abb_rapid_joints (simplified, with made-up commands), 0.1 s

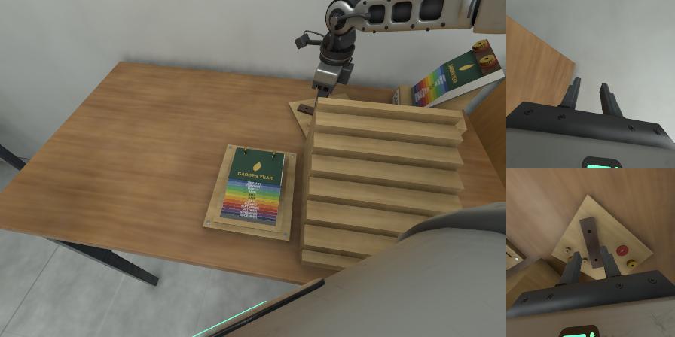R joints 98 56 -118 81 -81 70 -20, 488 -380 50, 0 0 -100, 65 -76 0, 36. L joints 110 66 -134 116 164 39 -154, 568 278 194, 96 -15 -23, 23 -4 97, 36. Torso joints 486. Base. Head -23 55. Camera 107 -28 448, 53 -22 -82, -39 -92 0
T_ROB_R: MoveAbsJ [98.3,56.4,-118.4,80.5,-81.4,69.9,-19.5], v10, fine, tool0;
T_ROB_R: g_MoveTo 36.2;
T_ROB_L: MoveAbsJ [110.0,65.8,-134.1,116.2,163.9,39.3,-154.2], v10, fine, tool0;
T_ROB_L: g_MoveTo 36.4;
Set_torso [485.7];
Set_base [0.0,0.0,0.0];
Set_head [-22.8,54.9];

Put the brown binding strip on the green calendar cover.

T_ROB_R: MoveAbsJ [96.6,55.4,-118.2,78.0,-81.2,68.6,-20.8], v100, fine, tool0;
Set_base [-0.1,0.0,0.0];
